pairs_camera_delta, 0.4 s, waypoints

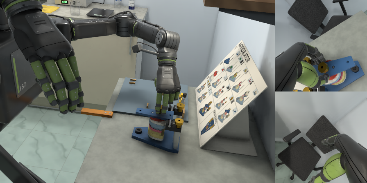R -146 -4 524, -7 87 49, 73 38 -57, 96, tips 15 -12 123, 21 106 124, 4 106 125, -13 107 122, -28 104 102. L 74 51 962, -6 86 50, -2 -50 86, 29, tips 16 -24 124, 24 -68 125, 6 -69 125, -10 -41 59, -22 -41 53. Base. Camera 645, 7 -87 -49

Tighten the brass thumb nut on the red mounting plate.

R: position x=+0 y=+0 z=+0 rotation rx=+0.0 ry=+0.0 rz=+0.0 | L: position x=+0 y=+0 z=+0 rotation rx=+2.5 ry=-34.3 rz=-19.7 grip=+1 thumb thumb_x=-1 thumb_y=+0 thumb_z=+0 index index_x=+0 index_y=-1 index_z=+0 middle middle_x=+0 middle_y=+0 middle_z=+0 ring ring_x=+0 ring_y=+1 ring_z=+6 little little_x=+0 little_y=+1 little_z=+4 | base forward=+0 left=+0 turn_left=+0.0
